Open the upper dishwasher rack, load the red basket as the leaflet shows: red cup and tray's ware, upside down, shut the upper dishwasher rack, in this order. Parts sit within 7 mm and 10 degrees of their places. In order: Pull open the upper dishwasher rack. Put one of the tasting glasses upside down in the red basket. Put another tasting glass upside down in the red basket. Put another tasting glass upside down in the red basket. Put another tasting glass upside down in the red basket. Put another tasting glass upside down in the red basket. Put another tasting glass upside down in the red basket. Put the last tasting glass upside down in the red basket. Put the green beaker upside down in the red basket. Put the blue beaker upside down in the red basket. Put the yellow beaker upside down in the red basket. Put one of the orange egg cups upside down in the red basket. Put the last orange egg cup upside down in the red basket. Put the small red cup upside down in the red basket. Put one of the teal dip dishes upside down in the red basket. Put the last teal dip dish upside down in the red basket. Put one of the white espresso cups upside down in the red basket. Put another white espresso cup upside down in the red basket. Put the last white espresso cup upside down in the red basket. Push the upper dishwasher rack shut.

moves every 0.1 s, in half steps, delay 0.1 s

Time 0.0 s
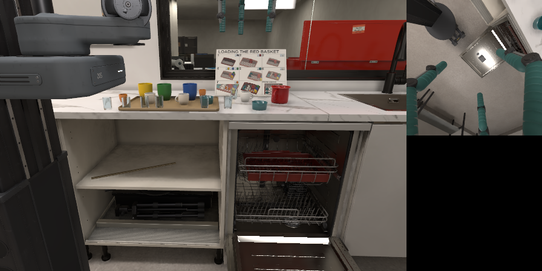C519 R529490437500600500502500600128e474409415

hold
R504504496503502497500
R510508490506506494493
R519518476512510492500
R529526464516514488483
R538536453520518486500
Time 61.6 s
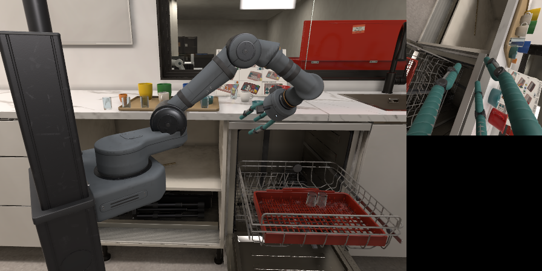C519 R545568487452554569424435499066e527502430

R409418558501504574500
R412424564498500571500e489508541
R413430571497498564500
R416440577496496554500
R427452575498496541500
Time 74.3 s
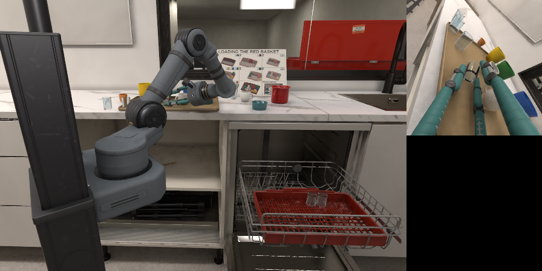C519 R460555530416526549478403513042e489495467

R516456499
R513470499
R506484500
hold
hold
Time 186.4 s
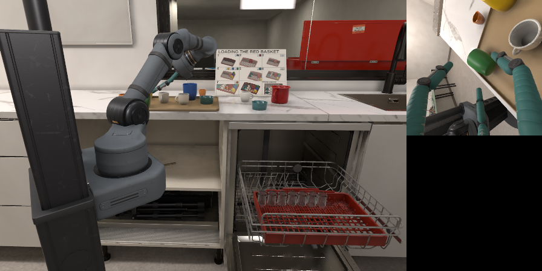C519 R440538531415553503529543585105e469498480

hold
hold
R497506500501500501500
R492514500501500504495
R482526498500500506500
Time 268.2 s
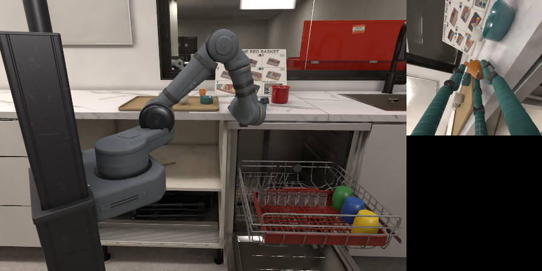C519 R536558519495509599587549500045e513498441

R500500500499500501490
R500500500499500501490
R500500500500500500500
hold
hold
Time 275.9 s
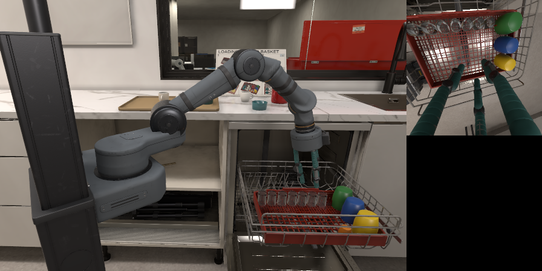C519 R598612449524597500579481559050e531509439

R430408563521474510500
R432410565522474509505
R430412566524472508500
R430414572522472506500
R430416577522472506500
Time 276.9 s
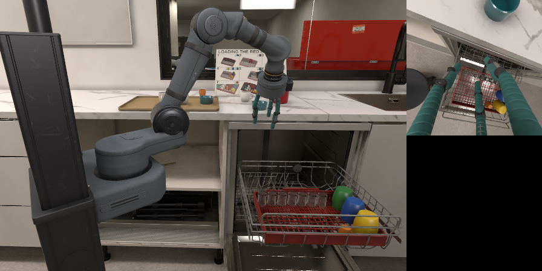C519 R560565487504589546546457578067e502485436

R431442599527474499500
R434446602528476498507
R434450604528478498500
R435456606527478496500e479500531
R438464609527478494500
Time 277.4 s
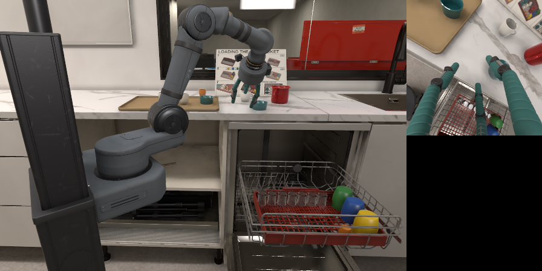C519 R541550514493575566526438574077e494483439

R438470612527480494500
R441474612527482494500
R442478613527484494500
R443484615527486494500
R445490616526486492500
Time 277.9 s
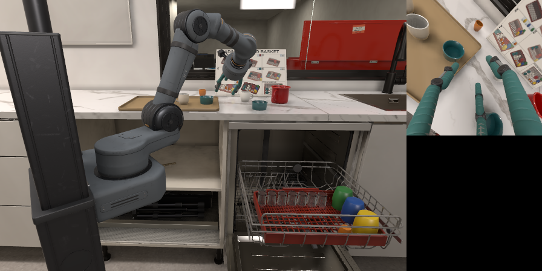C519 R524542544483558580510421560077e491485450

R449494618526488492500
R450498619526490492500
R450504619523490492500
R453508616523492492500
R459510605521494493500
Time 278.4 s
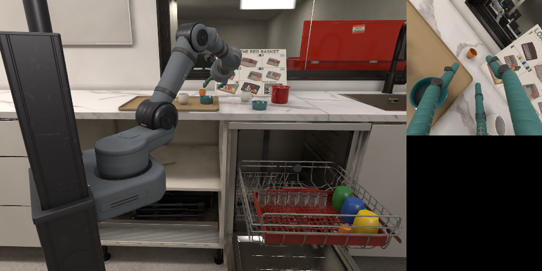C519 R509541576475541588498409542077e491493468

R467510590517496495500
R477508566513498496500
R486504541509500497500
R495502518506500497500
hold
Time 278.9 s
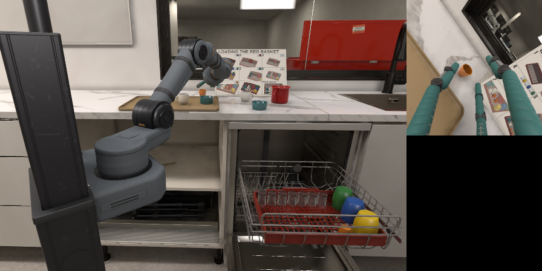C519 R500543597472530591492405529077e490503482

R503500500
hold
hold
R500506506
R498512513500500500494
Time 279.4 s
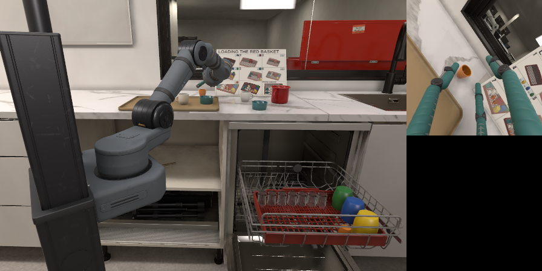C519 R500543598473529592491404528077e490504482

R495522521
R494530528500500500491
R492534535
R492536535
R492532530501502501500
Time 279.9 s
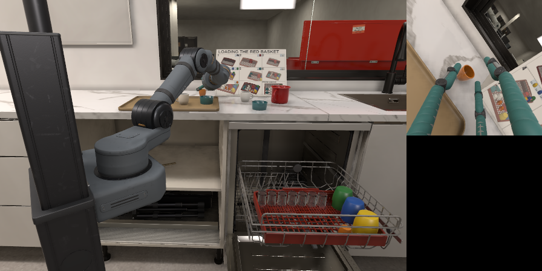C519 R499550605472530591491404528067e491510488

R494524522
R497512514
R500506508500500500460
R501502504500500500460
R501504501500500500460
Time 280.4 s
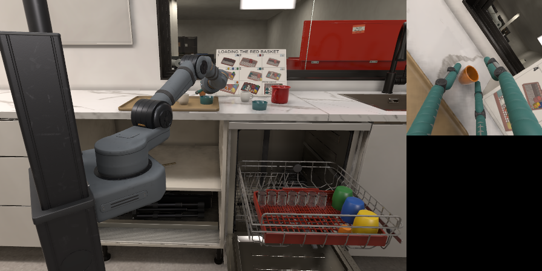C519 R497555610472529592492404528065e491516492

R500502500500500500460
R500500500500502500460
R500500500500502500460
R500500500500500500460
R500500500500500500460
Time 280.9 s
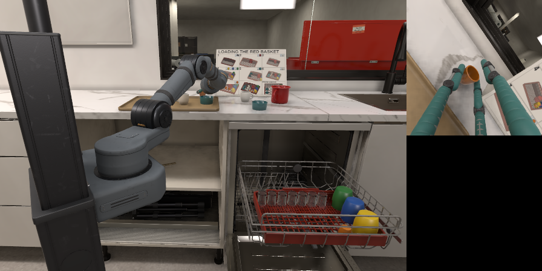C519 R497555610473529592492404528047e490516492

hold
R500498500
hold
hold
hold
R499492499
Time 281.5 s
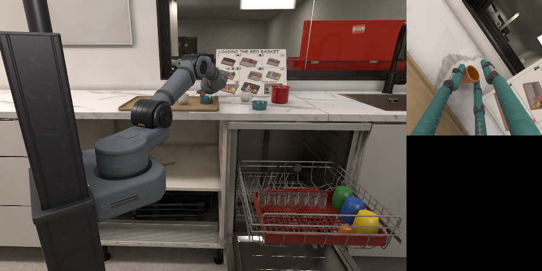C519 R498555610473529592492404528047e490516492

R497482497
R493464493
R489452488
R486456488
R489468491
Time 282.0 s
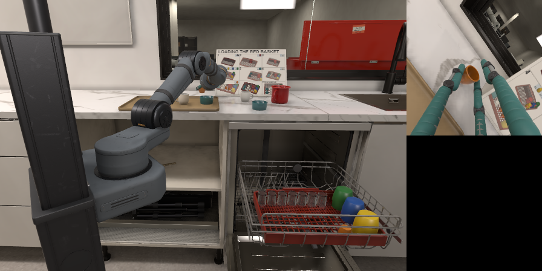C519 R496548608473529592492404528047e489512490

R494486497
hold
R500500500
hold
hold
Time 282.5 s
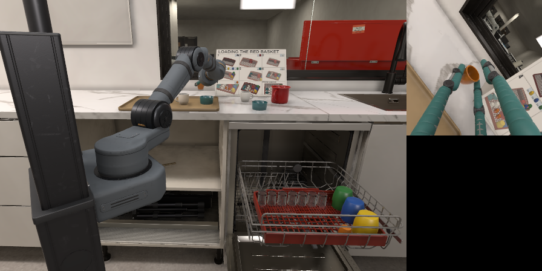C519 R495544607473529592492404528047e487509489

hold
hold
R487498493497500500500
R469494485493500501500
R444488473487502501500
R422486461482502501500
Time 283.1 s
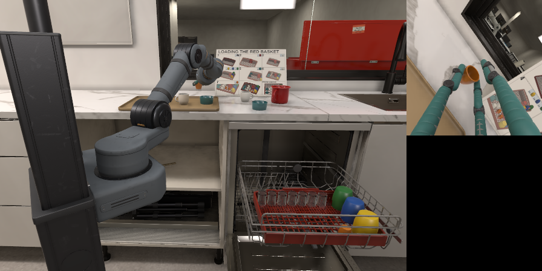C519 R491543605473532591493405531047e485506487

R401482448474504502500
R387478439469504502500
R383478435465504503500
R384480433462506503500
R387482431460508502500
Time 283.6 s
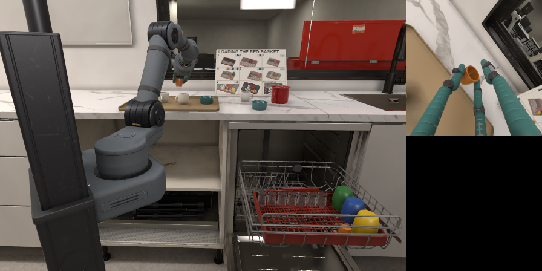C519 R463537590476553581497416554047e465489475

R390484428456510500500
R393490425455514499500
R394498424455516499500
R396504422455518499500
R396510420453518497500
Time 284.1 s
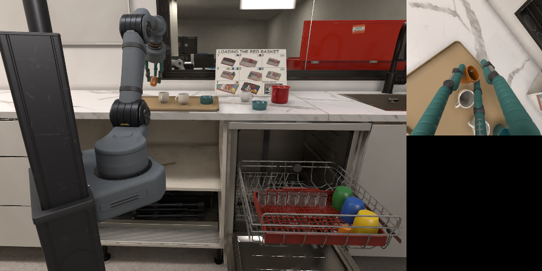C519 R433534569483580557506443582047e444484468

R396522420453518495500
R397532421453518495500
R399542420456518495500
R402550420459518495500
R410554426463516493500
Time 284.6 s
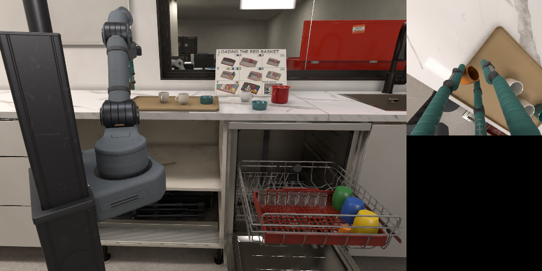C519 R405542547494597523519478596047e425490476

R422556436466514493500
R443554452475510494500
R461550468483506497500
R479538481492504500500
R493526493
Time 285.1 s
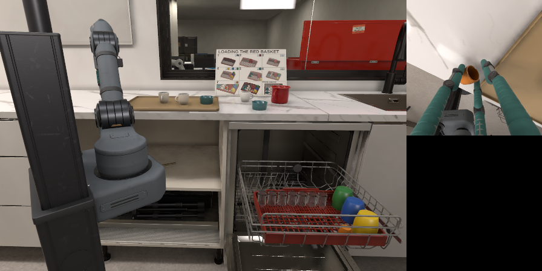C519 R389556534501600500528500596047e412496481

R501514499
R500506500500500500515
R500502500500500500512
hold
hold
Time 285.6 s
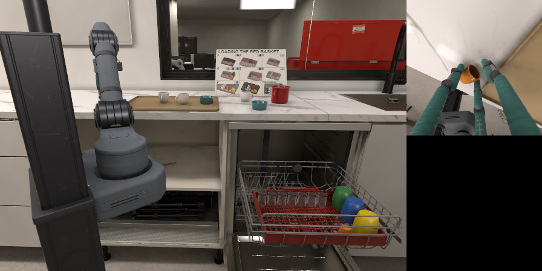C519 R389559533500600500529500596056e411496480

hold
hold
R500496500
R500488500500498500500
R499478499503490497500
R496472496507476496500
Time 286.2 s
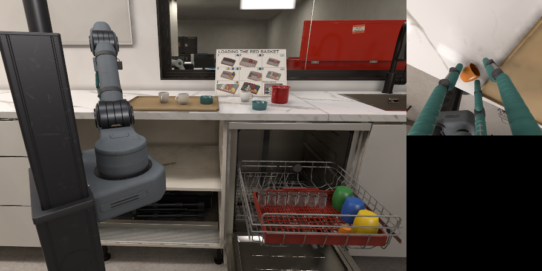C519 R389557533500600500527499596059e411496480

R492468491512456492500
R490466487516440488500
R490470487520426481500
R490474487522416477505e495462428
R489480488521412472500
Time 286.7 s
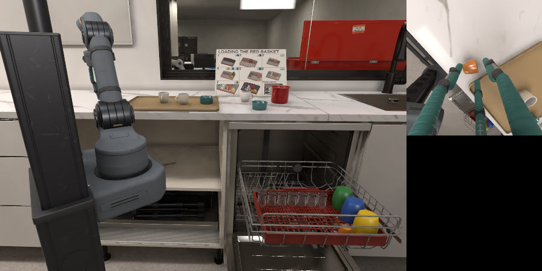C519 R387549531508598517473485595059e410489470

R490482490518414467509
R493486493517416462500
R495488491515418458504
R495490491513420452500
R495490491511422448505
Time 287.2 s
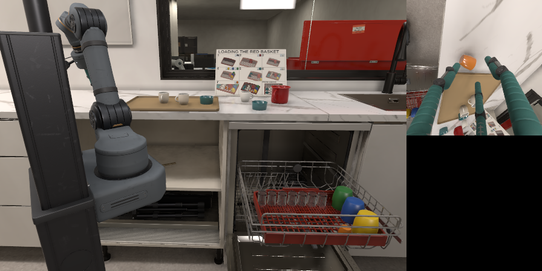C519 R384545528516589543409496542072e412482453

R496492493511424445500
R495494491510428441505
R496496490509432437500
R496498490506436434505
R497500489505440429500
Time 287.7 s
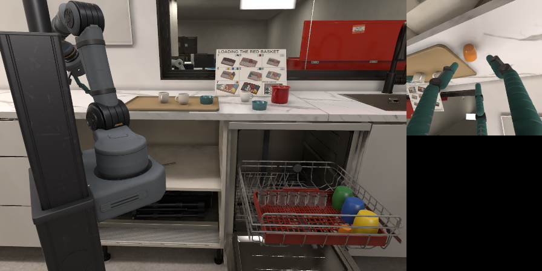C519 R383543526523571566415548477082e413480443

R499502487503444425508
R498504486503448422500
R498504486502452421500
R499508484501456417500
R501510480499460415500
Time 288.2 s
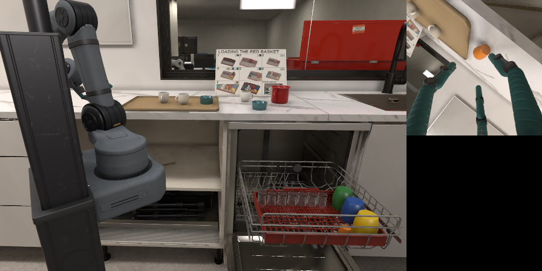C519 R382544522529549582488587452092e410480439

R501512477501464414500
R501516475501470414500
R499516476501476419500e439520506
R499514479499482432500e450522509
R505512485500490450500e463520508
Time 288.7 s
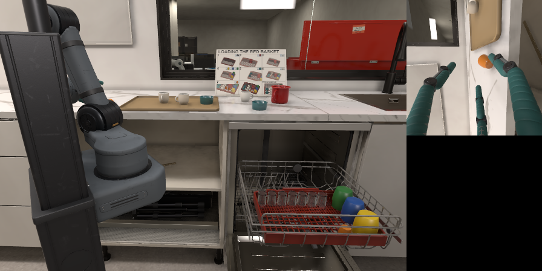C519 R382547516531523592566564462092e396483438

R503508489501496469500
R500506494499498484500
hold
hold
hold
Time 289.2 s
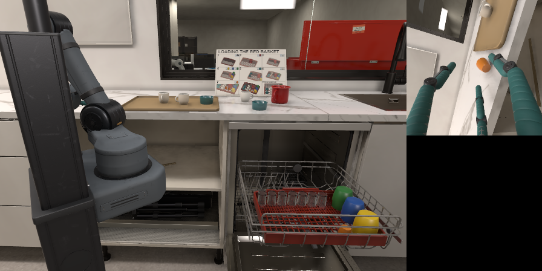C519 R383549514531517594580549465092e390486439

R500502503
R503504509501500501490
R505506514
R507510519500498500479
R509512524
R509514530499496501483
